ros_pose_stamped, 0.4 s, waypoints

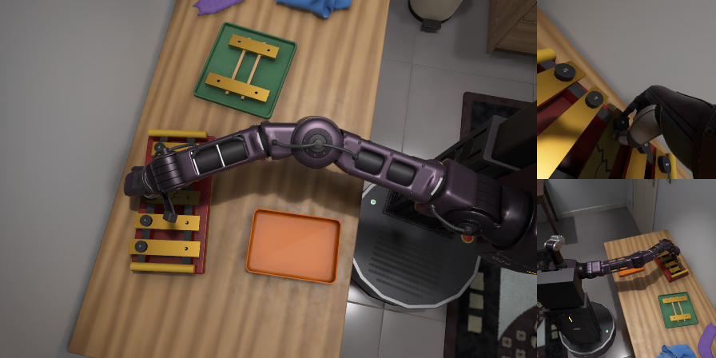R 259 -782 84, -1 -1 -100, 33 -95 1, 16, tips 13 19 104, 13 60 105, 6 36 60, -8 34 52, -18 33 47. Base. Camera 315 -458 892, -23 -10 -97, -37 93 -1
pose: {position: {x: 0.2589, y: -0.7815, z: 0.0841}, orientation: {x: 0.986, y: 0.165, z: -0.008, w: 0.005}}
gripper: {position: 0.0165}
thumb: {thumb_x: 0.0130, thumb_y: 0.0189, thumb_z: 0.1043}
index: {index_x: 0.0128, index_y: 0.0599, index_z: 0.1055}
middle: {middle_x: 0.0057, middle_y: 0.0361, middle_z: 0.0596}
ring: {ring_x: -0.0081, ring_y: 0.0341, ring_z: 0.0520}
little: {little_x: -0.0178, little_y: 0.0330, little_z: 0.0468}
base: {forward: 0.0000, left: 0.0000, turn_left: 0.000}

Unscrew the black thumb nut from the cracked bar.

pose: {position: {x: 0.2565, y: -0.7801, z: 0.0839}, orientation: {x: 0.955, y: -0.235, z: 0.176, w: 0.043}}
thumb: {thumb_x: 0.0128, thumb_y: 0.0191, thumb_z: 0.1043}
index: {index_x: 0.0128, index_y: 0.0595, index_z: 0.1054}
middle: {middle_x: 0.0057, middle_y: 0.0362, middle_z: 0.0621}
ring: {ring_x: -0.0082, ring_y: 0.0342, ring_z: 0.0547}
little: {little_x: -0.0183, little_y: 0.0331, little_z: 0.0492}
base: {forward: 0.0000, left: -0.0001, turn_left: 0.000}
